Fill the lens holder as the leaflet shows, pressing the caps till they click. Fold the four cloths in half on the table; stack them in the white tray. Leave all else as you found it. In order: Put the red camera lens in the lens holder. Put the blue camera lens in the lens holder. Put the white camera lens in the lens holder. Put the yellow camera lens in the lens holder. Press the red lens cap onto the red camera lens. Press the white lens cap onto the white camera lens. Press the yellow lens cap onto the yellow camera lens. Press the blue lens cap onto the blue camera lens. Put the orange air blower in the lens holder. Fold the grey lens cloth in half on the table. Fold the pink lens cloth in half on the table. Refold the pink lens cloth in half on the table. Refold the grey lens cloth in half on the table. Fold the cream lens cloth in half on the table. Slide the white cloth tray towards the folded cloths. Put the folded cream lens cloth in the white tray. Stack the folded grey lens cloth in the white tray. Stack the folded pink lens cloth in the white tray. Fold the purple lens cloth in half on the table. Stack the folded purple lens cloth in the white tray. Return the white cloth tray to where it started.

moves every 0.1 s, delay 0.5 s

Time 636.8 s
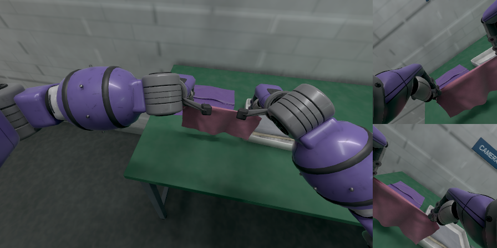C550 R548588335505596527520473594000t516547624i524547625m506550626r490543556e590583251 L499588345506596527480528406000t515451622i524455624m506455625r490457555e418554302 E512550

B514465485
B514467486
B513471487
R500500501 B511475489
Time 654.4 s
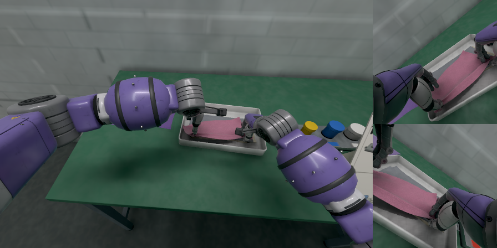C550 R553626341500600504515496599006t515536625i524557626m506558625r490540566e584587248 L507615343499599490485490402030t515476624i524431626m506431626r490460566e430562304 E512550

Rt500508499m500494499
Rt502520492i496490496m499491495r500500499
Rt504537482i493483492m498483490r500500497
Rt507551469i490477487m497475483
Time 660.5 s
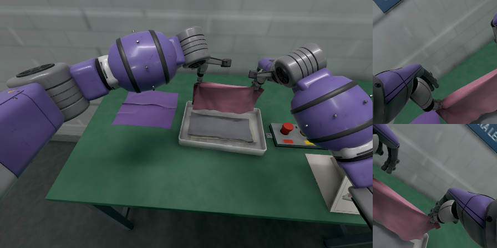C550 R558587364503597524515476596000t515543625i525549625m506551626r490543555e584574266 L511585377504597523485524404030t515476624i524431626m506431626r490460566e437550310 E512550

hold
hold
hold
hold
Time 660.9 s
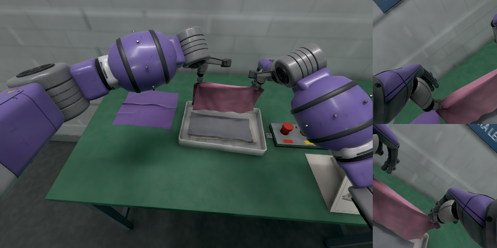C550 R558587364503597524515476596000t515543625i525549625m506551626r490543555e584574266 L511585377504597523485524404030t515476624i524431626m506431626r490460566e437550310 E512550

Lt499500500
hold
hold
Lt499499500
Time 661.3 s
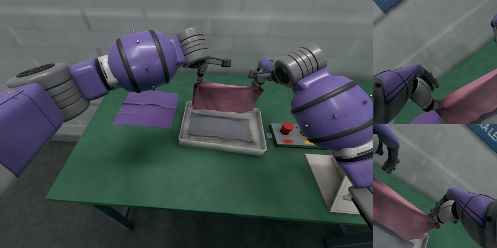C550 R558587364503597524515476596000t515543625i525549625m506551626r490543555e584574266 L511585377504597523485524404030t515476624i524431626m506431626r490460566e437550310 E512550

hold
hold
hold
hold
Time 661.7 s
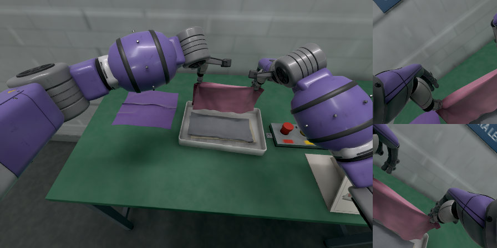C550 R558587364503597524515476596000t515543625i525549625m506551626r490543555e584574266 L511585377504597523485524404030t515476625i524431626m506431626r490460566e437550310 E512550

hold
R501501513501500499500 L502501513502500500500
R503501527503500499500 L504501526503500500500
R504502533503500500500 L505501532503500500500t499501500
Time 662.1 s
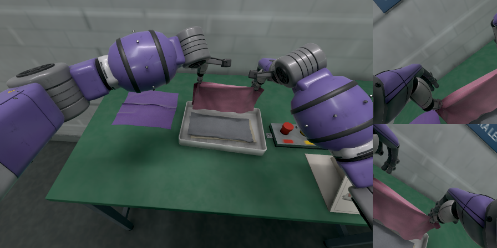C550 R558587364503597524515476596000t515543625i525549625m506551626r490543555e584574266 L511585377504597523485524404029t515475625i524431626m506431626r490460566e437550310 E512550

R505502534503500500500e489487517 L505500532503500499500
R505501533504500499500 L505500531504500499500
R505502531504500499500 L505501530504500500500
R503508519 L503507519t500500499
R501513506 L502513506e505502500
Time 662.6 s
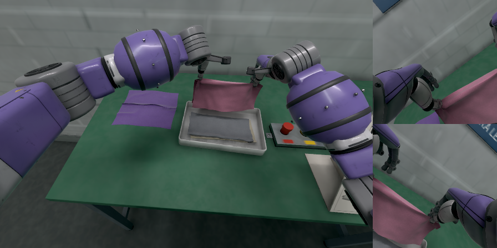C550 R559588374504596527515473595000t515543625i525549625m506551626r490543555e580571271 L513586386504596526486526405029t515475625i524431626m506431626r490460566e442550311 E512550

R500516498 L500516498e499505499
R500516497 L499515497t500500501
R500516498 L499516498t500500501
R499517497 L499517497
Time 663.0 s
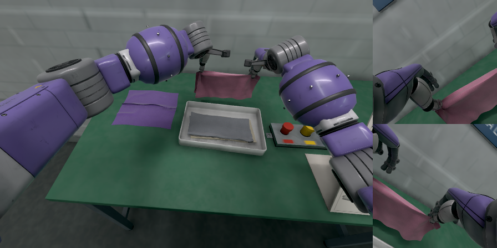C550 R561590386505595530514470594000t515543625i525549625m506551626r490543555e575566277 L514588398504595530486530406030t515476624i524431626m506431626r490460566e450549312 E512550

R499515491 L499514492499500500500
R499513485499500500500 L497512486498500500500
R498512483498500501500 L497512483498500500500
R496511483497500501500 L497512483498500500500
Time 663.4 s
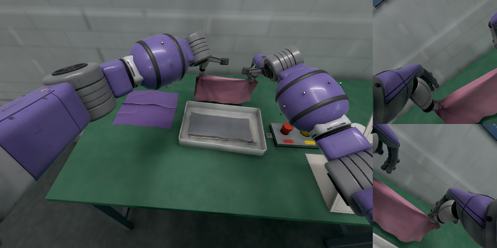C550 R561596385505595531514469594000t515543625i525549625m506551626r490543555e574569275 L514594397504595530486531406030t515476625i524431626m506431626r490460566e450551311 E512550

R496513483 L497514483497500500500
R498513483497500500500 L498513484497500501500
R499511484496500500500 L498512484497500501500
R498508484496500501500 L498509483496500501500e492502498
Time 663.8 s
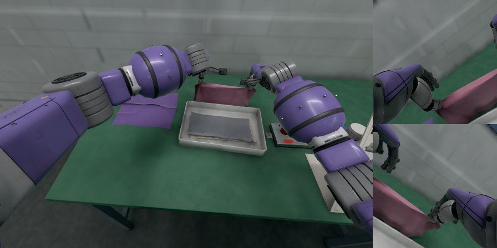C550 R560602380504595529514470594000t515543625i525549625m506551626r490543555e576574271 L513599392504596529486529405030t515476625i524431626m506431626r490460566e447555310 E512550

R497507484496500501500 L498507483496500501500e492500499
R497506483496500501500 L499507483496501501500
R497507483496500501500e506502492 L498508483495500500500
R497507484496500500500e506501493 L497507483495500500500
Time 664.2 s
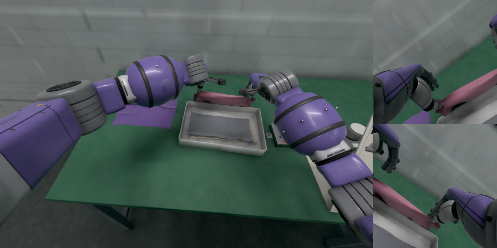C550 R559607372504597525514475596000t515543625i525549625m506551626r490543555e578578266 L512605385504597525486525404030t515476625i524431626m506431626r490460566e443558308 E512550

R497508484495500500500 L497507484496500501500
R497509483495500501500 L497508484496500501500
R497506486496500501500 L498507487496500501500
R498506488496500501500 L498506489496500500500
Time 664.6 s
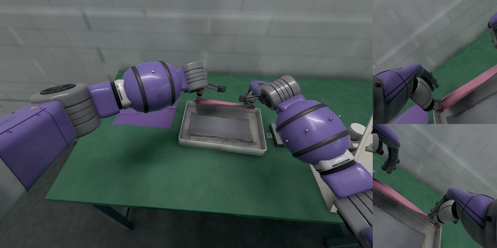C550 R558610365503598520515480597000t515543625i525549625m506551626r490543555e580580262 L512608377503598519485519403030t515476625i524431626m506431626r490460566e440559307 E512550

R498507489497500500500 L498506490496500500500
R499506489496500500500 L499506490496500501500
R499505489496500501500 L499506489496500501500
R499505490496500501500 L498507489497500501500
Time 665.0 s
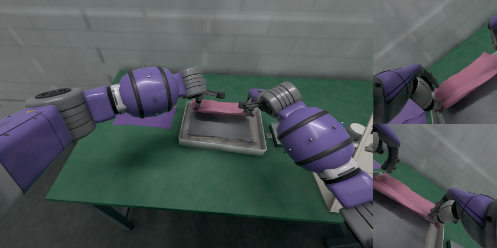C550 R556613358502599513515486598000t515543625i525549625m507551626r490543555e582581259 L510611370502599513485513402030t515476625i524431626m506431626r490460566e437561306 E512550

R499506490496500501500 L497507490497500501500
R499505490496500500500 L498507490496500500500
R499505490497500500500 L498507490496500500500
R499506490497500501500 L499508490497500501500
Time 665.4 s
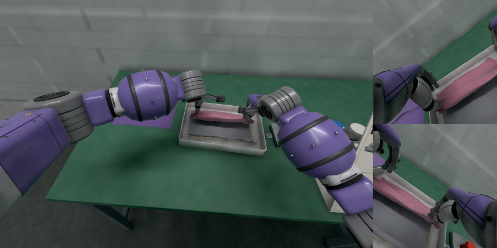C550 R556616353501600508515492598000t515543625i525549625m507551626r490543555e583582257 L510614365501600507485508401030t515476625i524431626m506431626r490460566e436562306 E512550

R500507490497500501500 L499508491497500501500
R500507491497500500500 L500507491497500500500
R499507491497500500500 L499507491497500500500
R498506492497500501500 L499507492497500501500e499499500
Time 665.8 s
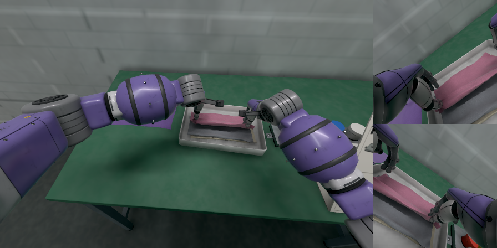C550 R555618348501600503515497599000t515543625i525549625m507551626r490543555e583583255 L509617361501600502485502401030t515476625i524431626m506431626r490460566e435563305 E512550

R499504495 L499505496
R500502498499500500500 L500501499
R500501500 Lt499500499
L500500500
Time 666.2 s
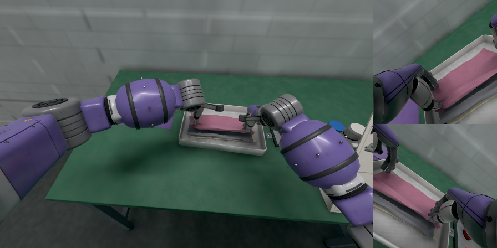C550 R555621344500600499515501599000t515543625i525549625m507551626r490543555e584584253 L508620357500600498485498401030t515476625i524431626m506431626r490460566e434565304 E512550

hold
hold
hold
hold
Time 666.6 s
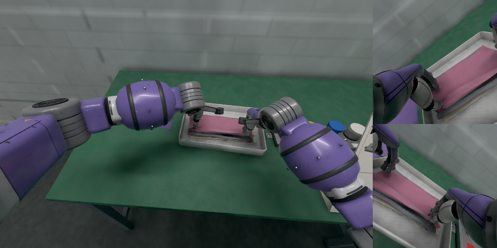C550 R555623343499600497515503599000t515543625i525549625m507551626r490543555e584585253 L508621355499600497485496401029t515475624i524431626m506431626r490460566e435564304 E512550

Lt499500501
hold
L500501501498500500500
L500505502494500500500
L500507503490501501500
L500508504488501502500
L500508503490500502500
L500507502494500501500
L499506501497500500500
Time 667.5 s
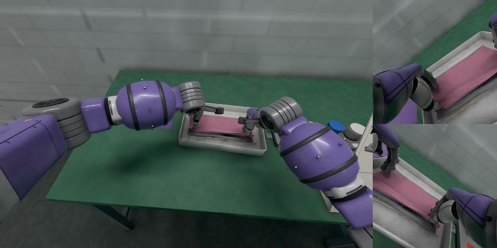C550 R555622343499600497515503599000t515543625i525549625m507551626r490543555e584585253 L508622356499600494485494401030t515476625i524431626m506431626r490460566e436564304 E512550

L499507500498500500500
L499506500498500501500
L500503500t499501499
hold
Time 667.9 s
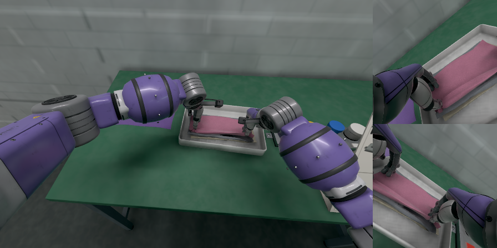C550 R555623343499600497515503599000t515543625i525549625m507551626r490543555e584585253 L508626356497598479485479403030t515476625i524431626m506431626r490460566e440564305 E512550

Li500499500
Lm500499500
Lt498514500
Lt496523500
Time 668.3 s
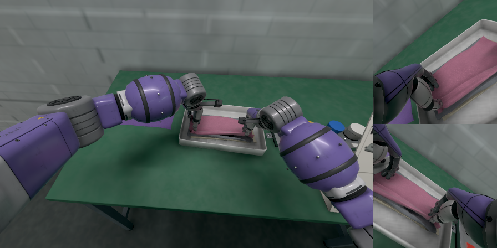C550 R555623343499600497515503599000t515543625i525549625m507551626r490543555e584585253 L508628356496597476485476404029t515476625i524431625m506431625r490460566e442564305 E512550

hold
hold
hold
hold
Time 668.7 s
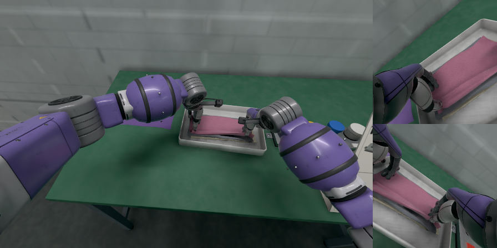C550 R555623343499600497515503599000t515543625i525549625m507551626r490543555e584585253 L508628356496597476485476404036t515482624i524431625m506431625r490460566e442564305 E512550

hold
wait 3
Lt497509500
Lt496513499
Lt495514498
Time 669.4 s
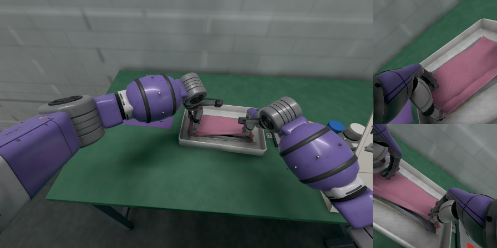C550 R555623343499600497515503599000t515543625i525549625m507551626r490543555e584585253 L508628356496597476485476404050t513496624i524431625m506431625r490460566e442564305 E512550

hold
Lt496507498
hold
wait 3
L499501503
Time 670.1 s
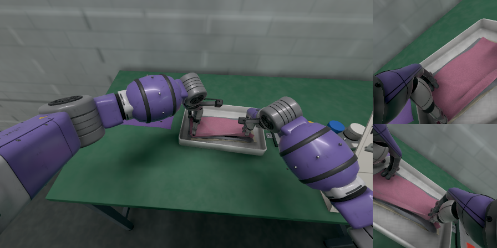C550 R554623343499600497515503599000t515543625i525549625m507551626r490543555e584585253 L508628356496597476485476404059t513507624i523432625m506432625r490460566e442564305 E512550

L499501506
L500501508
L500500508501500500500
L500497504506500499500
L500493501511500498500
L501491499514501498500
L501490499514501498500
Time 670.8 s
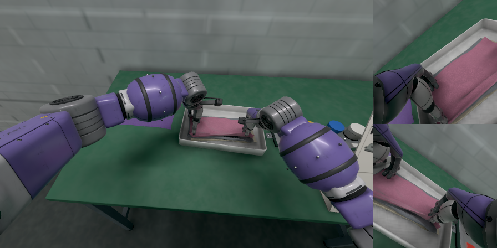C550 R554623343499600497515503599000t515543625i525549625m507551626r490543555e584585253 L508628358496597476485475404060t513508624i523433625m506432625r490460566e443564306 E512550

L501491498513500498500e487501497
L501492498513501498500e488501497
L503495497510506498500e489501497
L505498497505512498500
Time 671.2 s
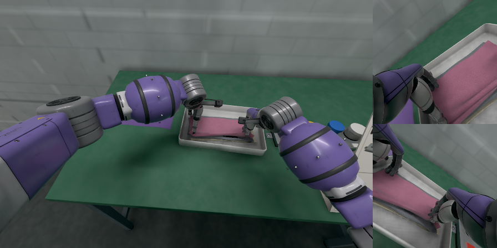C550 R555622343499600497515503599000t515543625i525549625m507551626r490543555e584585253 L508625360498599489485489402065t512511623i524431625m506430625r490460566e439565305 E512550

L506498497503514498500
L505498498503514498500
L506498497504515498500
L506498497504515499500
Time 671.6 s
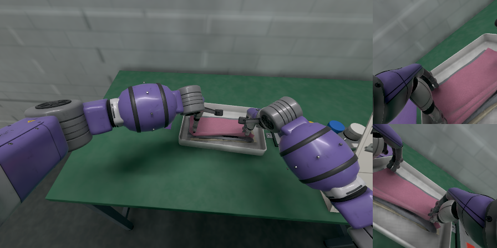C550 R555622343499600497515503599000t515543625i525549625m507551626r490543555e584585253 L509622360501600508482508402065t512511623i524430625m506430625r490460566e434565303 E512550

L506499497503515499500
L506498497503514498500
L506498497503514498500
L506498496503514498500
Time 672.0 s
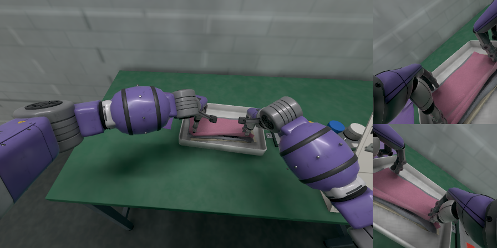C550 R555622343499600497515503599000t515543625i525549625m507551626r490543555e584585253 L512621358506599512463513408065t511511623i524430625m506430625r490460566e430565302 E512550

L504499496502515499500e494489504
L503500496501515500500
L503499497500514500500
L503500496499514500500
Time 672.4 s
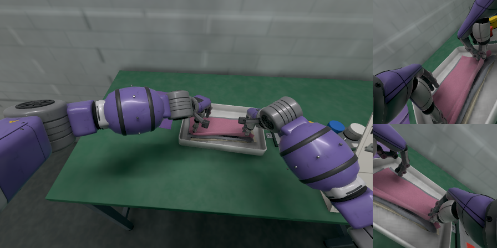C550 R555622343499600497515503599000t515543625i525549625m507551626r490543555e584585253 L515620357511598515445519419065t511510623i524430625m506430625r490460566e427563302 E512550

L502500496499514500500
L502500496500514500500
L502500495500514500500
L503500494499515500500
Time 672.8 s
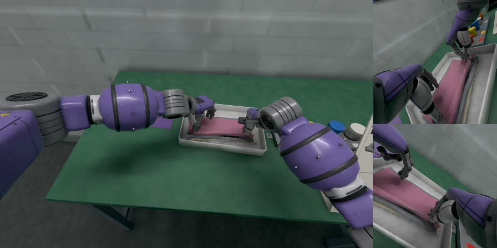C550 R554622343499600497515503599000t515543625i525549625m507551626r490543555e584585253 L517620355515598515429521433064t511510623i524430625m506430625r490460566e425559304 E512550

L503500495499515500500
L503499497500514500500
L502500497500513500500
L501500495500514500500
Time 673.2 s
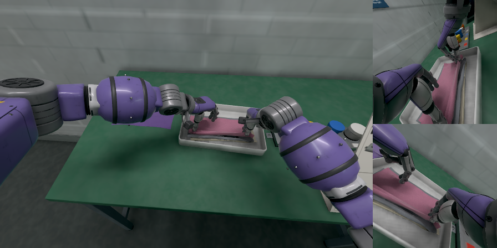C550 R555622343499600497515503599000t515543625i525549625m507551626r490543555e584585253 L518620353518598511417521449064t511509624i524430625m506430625r490460566e426552307 E512550

L501500493500515500500
L501500494500515500500
L501500494500514500500
L500500494500514500500
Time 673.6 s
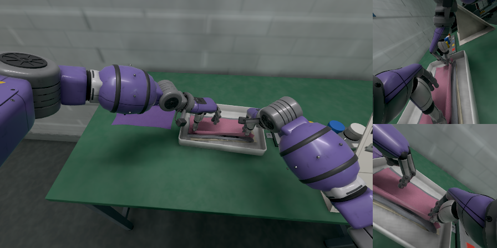C550 R555622343499600497515503599000t515543625i525549625m507551626r490543555e584585253 L519620351520598507408521467064t510509623i524430625m506430625r490460566e429545310 E512550

L500499494500514500500
L501500494500514500500
L501500495500514500500
L501500495500514500500
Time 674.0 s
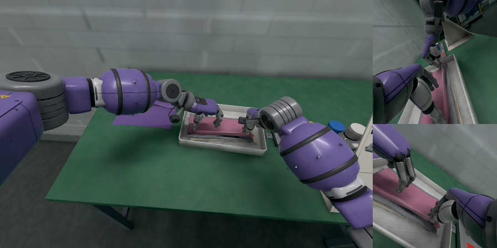C550 R555622343499600497515503599000t515543625i525549625m507551626r490543555e584585253 L520620348521598502403521487064t510509623i524430625m506430625r490460566e429553307 E512550

L499500495500514500500
L498500494500514500500
L497500495500514500500
L498500496500514500500
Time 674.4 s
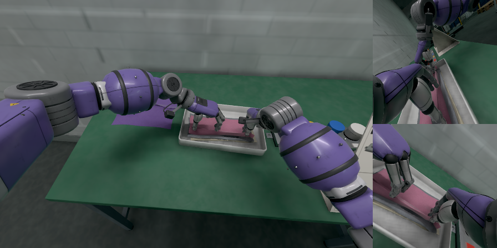C550 R555622343499600497515503599000t515543625i525549625m507551626r490543555e584584253 L520620345521598498403521508065t509511623i524430625m506430625r490460566e432557307 E512550

L498500496500514501500
L498500495500514501500
L498500495500513500500e515496503
L498500494500513500500e515495503
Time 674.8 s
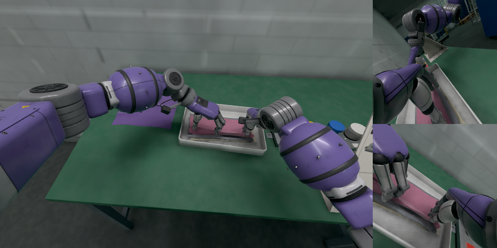C550 R555622343499600497515503599000t515543625i525549625m507551626r490543555e584584253 L519620343521598493407522531065t509511623i524430625m506430625r490460566e437558307 E512550

L498500494500514500500e517497502
L497501495500513501500e517499502
L499500498500508501500
hold
